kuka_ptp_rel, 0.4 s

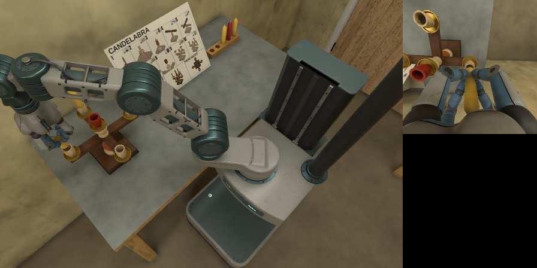R joints 51 -9 32 56 1 93 -1, 499 -431 250, -1 1 -100, 74 -68 -1, 15, tips 0 -15 157, 17 0 157, 0 19 157, -18 0 157. Torso joints 596. Base. Camera 476 146 938, -37 -36 -86, -72 70 1

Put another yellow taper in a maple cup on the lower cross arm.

PTP_REL {A1 0.28, A2 -0.65, A3 -0.41, A4 2.02, A5 0.88, A6 -1.82, A7 -0.54}
GRIP(0.4)
